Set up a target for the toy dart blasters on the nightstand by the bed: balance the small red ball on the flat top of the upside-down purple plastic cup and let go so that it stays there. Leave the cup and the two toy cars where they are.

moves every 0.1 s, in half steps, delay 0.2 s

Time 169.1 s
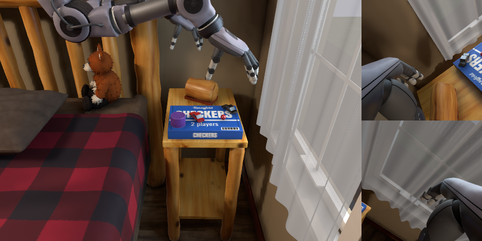C532 R532576425500600500600500498096t515488623i526605624m505606625r484606622l460602603e430542438 L504591538500600500400500502096t515512623i526395624m505394625r484394622l460398603e400548526

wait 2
Lr501511501l501502501
Lr504542494l505524507
Lr505563467l511553495
Lr503550447l512560467
Lr501521458l507537454
Lr500503480l501510466
Lr500501493l499498485
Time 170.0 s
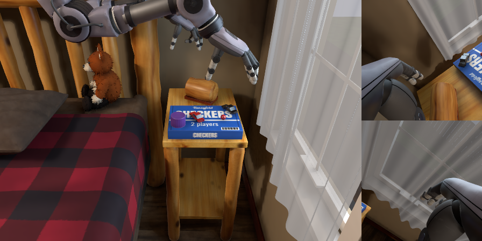C532 R532576425500600500600500498096t515488623i526605624m505606625r484606622l460602603e430542438 L504591538500600500400500502096t515512623i526395624m505394625r489458590l472453597e400548526

Lr500500495l500499494
B503497496
B512488486
B523477474
B531467463
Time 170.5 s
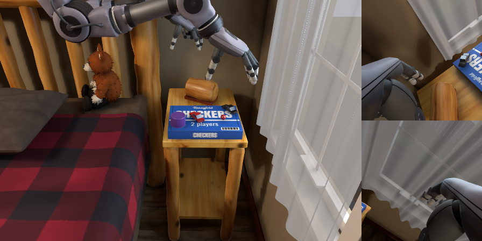C532 R532577424500600500600500498096t515488623i526605624m505606625r484606622l460602603e430542437 L504591537500600500400500502096t515512623i526395624m505394625r489460567l473462560e401548526

B536461457
B536460457
B533465461
B526472468
B517482480
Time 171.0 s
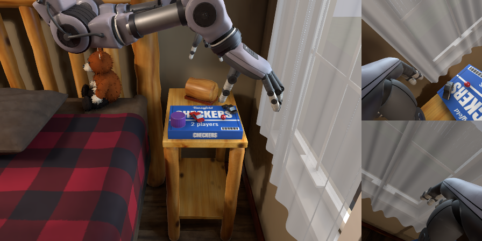C532 R538576386500600500599500484096t515488623i526605624m505606625r484606622l460602603e438542413 L525591502500600500401500516096t515512623i526395624m505394625r489460566l473462560e421548505

hold
hold
hold
hold
hold
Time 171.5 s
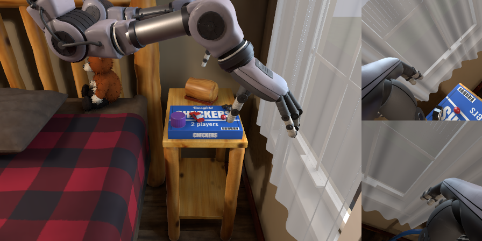C532 R539576368500600500598500478096t515488623i526605624m505606625r484606622l460602603e441542401 L534591484500600500402500522096t515512623i526395624m505394625r489460566l473462560e430548494

hold
L507518495500508500500t500499500i500501500m500501500
L514536486500516500500t500496501i500504501m500504500
L516548485500520500500t500493501i499507501m500508500
L514558486500522500500t500491501i499509501m500510500
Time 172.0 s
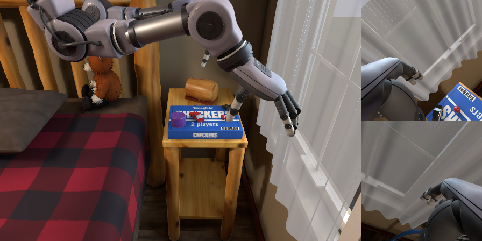C532 R539576369500600500598500478096t515488623i526605624m505606625r484606622l460602603e441542402 L534593484500600500403500524096t515512623i526395625m505394625r489460566l473462560e430549495

L512564487500524500500t500490500i499510500m500510500
L513566489499524498500t500490500i499510500m500510500
L512564493499524498500t500489500i499510500m500511500
L509566495500524500500t500489500i499510500m500511500
L507566495500524500500t500489500i499510500m500511500
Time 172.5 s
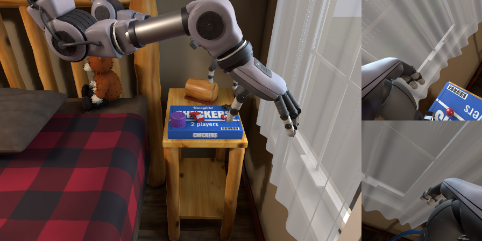C532 R539576369500600500598500478096t515488623i526605624m505606625r484606622l460602603e441542402 L538609480500600500410500544075t515498624i524409626m505408625r489460566l473462560e438549499

L507560495497524499500t500499500i500499500m500501500
L503548497497520499500t500489499i500504499m500505499r500500498l500500499
L501538497500516500500t500501500i500502500m500502500r500500499
L499520498t500497500i500505500m500505500
Lt500497500i500502500m500501500r500500501
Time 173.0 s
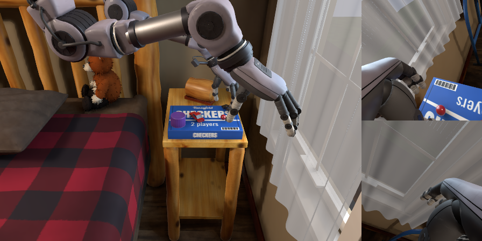C532 R539576369500600500598500478096t515488623i526605624m505606625r484606622l460602603e441542402 L540625479500600500422500563053t515486624i524418626m505419625r489460566l473462560e448548502

L500500500t501481497i499508499m500508498r500500499l500500499
Lt499500500i500502500m500501500r500500501l500500501
L499504498500502500500t500499500i500502500m500502500l500500501
L500522496t499508501i500498500m500498501r500500501
L500542494
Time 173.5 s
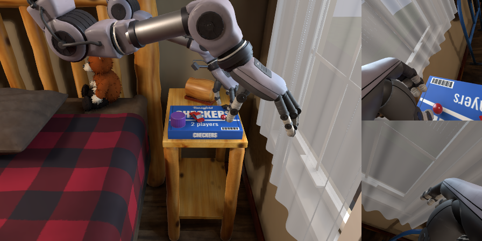C532 R539576369500600500598500478096t515488623i526605624m505606625r484606622l460602603e441542402 L539628479500600500424500566033t516474623i523426625m505427624r489460565l473462559e450547503

L500548496
L501542497t500499500i500501500m500501500
L502532499i500501500m500501500
L500522500t501493500i500502500m500502500r500500498l500500499
L498510501t500498500i500502500m500502500r500500499l500500499
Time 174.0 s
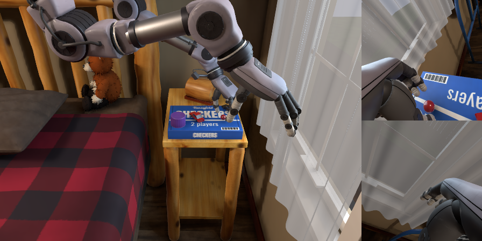C532 R539576369500600500598500478096t515488623i526605624m505606625r484606622l460602603e441542402 L540638478500600500425500566041t515481624i523425625m505425625r489460566l473462560e456545501

Lt500498500i500501500
Lt500495499i500503500m500504499r500500499l500500499
Lt500499500i500502500m500502500r500500501l500500501
Lt500497500i500504500m500504500
Lt500498501i500504500m500503501
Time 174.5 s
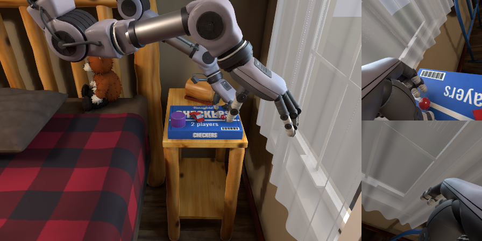C532 R539576369500600500598500478096t515488623i526605624m505606625r484606622l460602603e441542402 L539641478500600500425500566034t515477624i523427625m505428625r489460565l473462559e459544501

Li500504500m500504500
Lt500497500i500504500m500504500
Lt500496500i500504500m500505500
Lt500496500i500504500m500504500
Lt500496500i500504500m500505500
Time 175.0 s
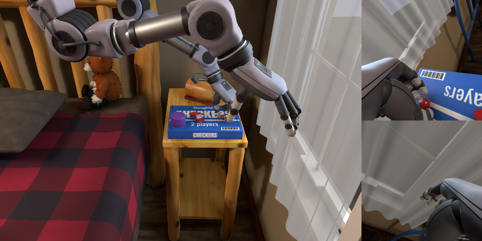C532 R539576369500600500598500478096t515488623i526605624m505606625r484606622l460602603e441542402 L539641478500600500425500566023t515472624i522434625m505434625r489460566l473462560e459544501

Lt500501500i500504500m500500501
Lt500499500i500499500m500501500
Lt500494498i500501499m500502498r500500499l500500499
Lt501488497i500503499m500504498r500500497l500500497
Li500504499m500504498
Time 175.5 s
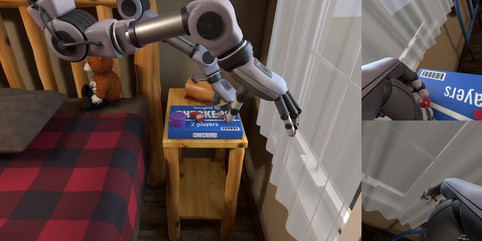C532 R539576369500600500598500478096t515488623i526605624m505606625r484606622l460602603e441542402 L540641478500600500425500566018t515471625i522438625m505438626r489460566l473462560e459544501

L500496500i500505499m500505498r500500497l500500497
L496480500r500500497l500500498
L486462497500502500500m500506498l500500498
L467452493500510500500r500500497l500500498
L450450491500518500500t501490497l500499498
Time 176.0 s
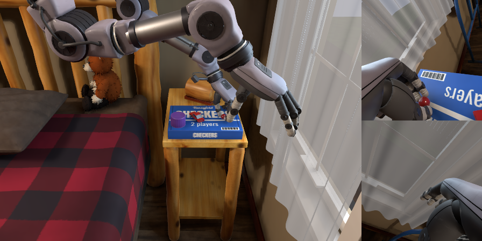C532 R539576369500600500598500478096t515488623i526605624m505606625r484606622l460602603e441542402 L539639478500600500425500566015t515468624i522438625m505438625r489460562l473462556e457545501

L434458491500522500500r500499497l500499498
L421468489500524500500l500499498
L410478487500526500500
L407488486498526501500i500505498r500499499l500499498
L407496486498524501500
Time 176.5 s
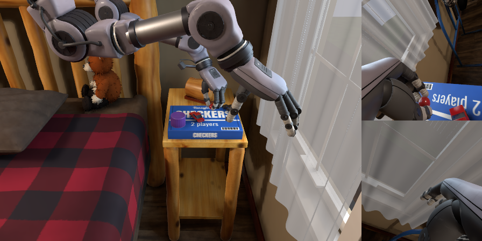C532 R539576369500600500598500478096t515488623i526605624m505606625r484606622l460602603e441542402 L525627476501600501436500577015t515468624i522438625m505438625r488459558l473461553e436549503

L412504488500524500500
L423512489501524502500r500499499l500499500
L440516489499522503500
L463516493498514501500
L479518495
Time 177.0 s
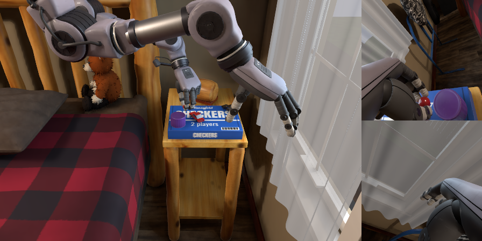C532 R539576369500600500598500478096t515488623i526605624m505606625r484606622l460602603e441542402 L502626473501600501454500589015t515468624i522438625m505438625r488458557l472460551e417549502

L490512497
hold
hold
hold
L500502500
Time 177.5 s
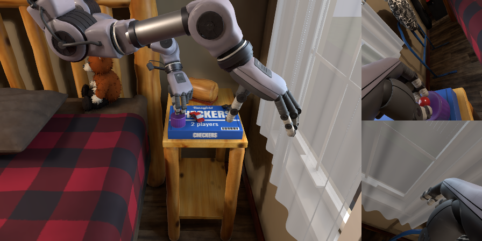C532 R539576369500600500598500478096t515488623i526605624m505606625r484606622l460602603e441542402 L495629471501600500461500592015t515468624i522438625m505438625r488457556l472460551e415549501

L500506500
L500506500
L500506500
hold
L502504499
L500500500
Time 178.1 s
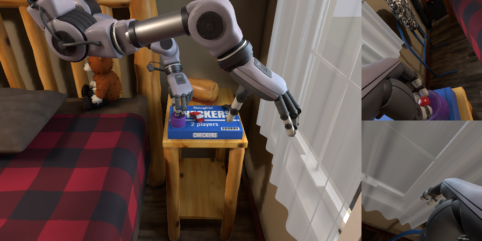C532 R539576369500600500598500478096t515488623i526605624m505606625r484606622l460602603e441542402 L495631471501600500461500592015t515468624i522438625m505438625r488457556l472460551e415549502

hold
hold
L500500500
hold
hold
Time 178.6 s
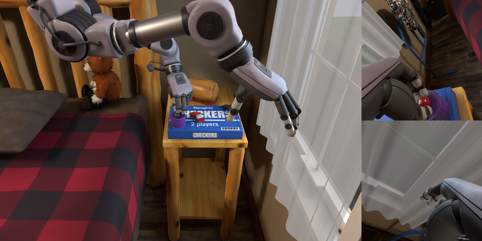C532 R539576369500600500598500478096t515488623i526605624m505606625r484606622l460602603e441542402 L495631471501600500461500592015t515468624i522438625m505438625r488457556l472460551e415549502

Lt500495499i500502500m500503499
Lt500501500i500501500m500501500
Li500499500m500499500
hold
Lt500500499i500498500m500498500
Lt500501500
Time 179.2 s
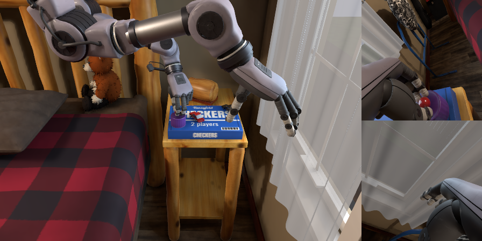C532 R539576369500600500598500478096t515488623i526605624m505606625r484606622l460602603e441542402 L495631471501600500461500592018t515470624i522438625m505438625r488457556l472460551e415549502

Lt500504500i500496500m500496500
hold
Lm500497500r500501504l500501503
Lm500498500r500502506l500501504
L500494500t500503500i500497500m500497500r500503507l500501504
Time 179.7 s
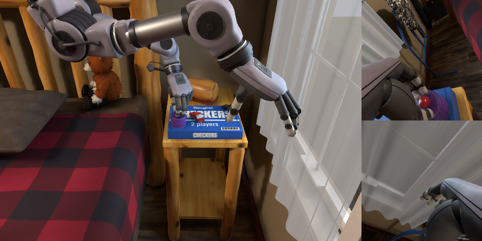C532 R539576369500600500598500478096t515488623i526605624m505606625r484606622l460602603e441542402 L495631471501600500461500592025t515473624i522433625m505433625r488457556l472460551e415549502

L498482501t500507500i501494500m500494500r500501505l500501504
L498466501t500510500i501491500m500491500r500500504l500501504
L499450503t500511500i501489500m500489500l500501503
L497434508t500511500i501489500m500489500l500501502
L490420519t500511500i501489500m500489500
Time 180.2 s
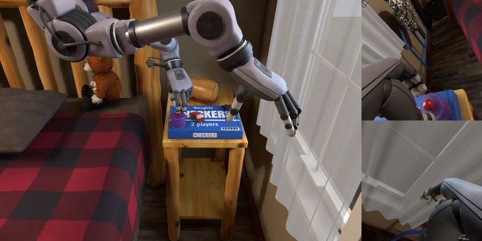C532 R539576369500600500598500478096t515488623i526605624m505606625r484606622l460602603e441542402 L494625472501600500461500592042t515482624i523425625m505425625r489460565l473462558e413548501

L487424527t500509500i501491500m500492500
L485442529m500495500
L490462523
L495484510
L501498502
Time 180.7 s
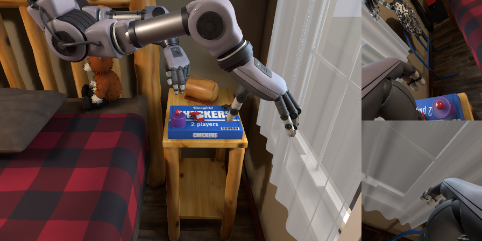C532 R539576369500600500598500478096t515488623i526605624m505606625r484606622l460602603e441542402 L492607477501600500461500592069t515495624i524411625m505411625r489460566l473462559e406547503

hold
hold
hold
hold
hold
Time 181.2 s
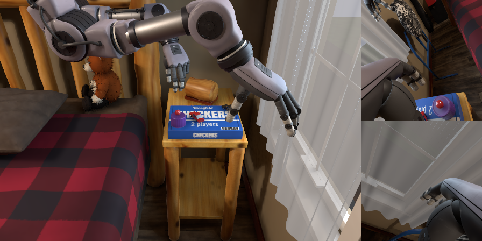C532 R539576369500600500598500478096t515488623i526605624m505606625r484606622l460602603e441542402 L491606478501600500461500592070t515495624i524411625m505411625r489460566l473462559e405547504

hold
hold
hold
hold
hold
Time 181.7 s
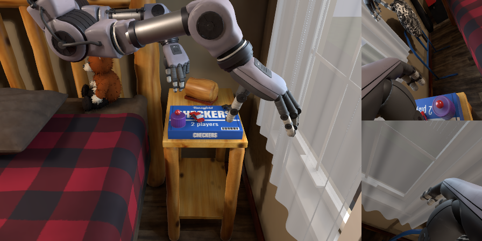C532 R539576369500600500598500478096t515488623i526605624m505606625r484606622l460602603e441542402 L491606478501600500461500592070t515495624i524411625m505411625r489460566l473462559e405547505

done
